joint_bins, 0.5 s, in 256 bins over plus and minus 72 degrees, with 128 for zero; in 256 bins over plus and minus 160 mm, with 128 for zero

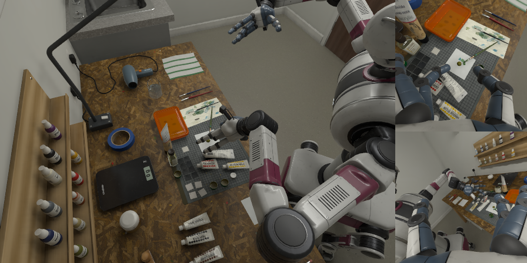R joints 147 55 58 98 16 -60 20, 583 -111 374, -13 99 -7, 91 8 -41, 126, tips 0 -76 145, 23 103 129, 0 74 147, -23 103 129. L joints 122 64 79 137 51 62 -21, 604 190 131, 65 -23 -72, -29 -96 4, 44, tips 0 33 144, 23 -101 129, 0 -29 146, -23 -101 129. Torso joints 89. Camera 439 703 842, 26 -53 -80, -90 -43 -1

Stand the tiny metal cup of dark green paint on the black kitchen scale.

127 128 128 128 128 128 128 255 128 128 128 128 128 128 128 128 128 128 128 128 112 106 122 119 101 123 130 92 128 128 128 128 128 129 128 128 128 128 128 129 129
